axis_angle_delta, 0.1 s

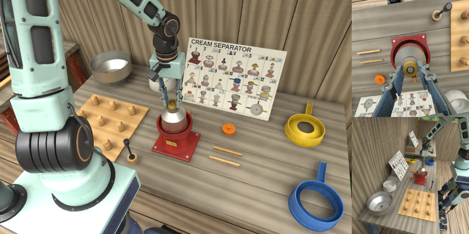R 415 -62 238, 0 0 -100, -12 99 0, 33. Base. Camera -133 -340 815, 61 30 -73, 37 -92 -7

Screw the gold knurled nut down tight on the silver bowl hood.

position: 0.0 0.1 0.0; gripper: 4.5
base: 0.0 0.0 0.0
